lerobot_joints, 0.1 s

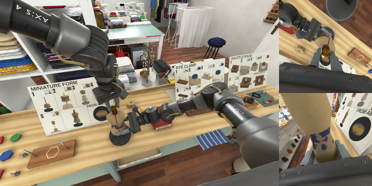R joints 70 29 -117 97 11 18 -119, 463 28 86, -2 97 -26, 100 2 0, 58. L joints 134 -4 -131 106 -37 31 -138, 464 23 265, 0 0 -100, -39 92 0, 27. Torso joints 804. Base. Camera 130 -19 655, 70 -16 -69, -22 -97 0
{"right_j1.pos": 69.7, "right_j2.pos": 29.2, "right_j3.pos": -117.4, "right_j4.pos": 96.8, "right_j5.pos": 11.1, "right_j6.pos": 17.5, "right_j7.pos": -118.9, "right_grip.pos": 53, "left_j1.pos": 133.5, "left_j2.pos": -4.4, "left_j3.pos": -131.1, "left_j4.pos": 106.2, "left_j5.pos": -36.7, "left_j6.pos": 31.0, "left_j7.pos": -137.9, "left_grip.pos": 25, "t1.pos": 804.5, "forward.pos": 0.0, "left.pos": 0.0, "turn_left.pos": 0.0}

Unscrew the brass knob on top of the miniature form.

{"right_j1.pos": 69.7, "right_j2.pos": 29.1, "right_j3.pos": -117.4, "right_j4.pos": 96.4, "right_j5.pos": 11.1, "right_j6.pos": 17.7, "right_j7.pos": -118.8, "right_grip.pos": 44, "left_j1.pos": 133.5, "left_j2.pos": -4.5, "left_j3.pos": -131.1, "left_j4.pos": 106.1, "left_j5.pos": -36.8, "left_j6.pos": 31.1, "left_j7.pos": -137.9, "left_grip.pos": 0, "t1.pos": 804.5, "forward.pos": -0.1, "left.pos": 0.0, "turn_left.pos": 0.0}
